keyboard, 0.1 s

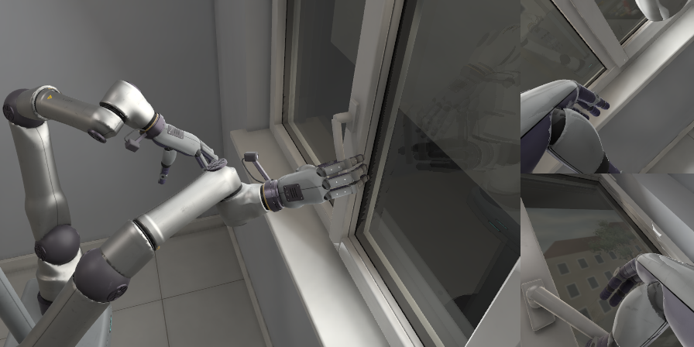R 181 540 668, 88 -4 47, 36 -58 -73, 55, tips 16 8 137, 25 79 138, 6 80 138, -14 80 134. L -180 712 823, 0 100 0, -99 0 -11, 106, tips 17 12 136, 28 -115 137, 6 -116 138, -18 -116 134. Camera 1898, 0 65 76, 100 0 0

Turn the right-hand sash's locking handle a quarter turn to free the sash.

R> d1 r7 s2 k4 l2 x19 thumb -1 1 0
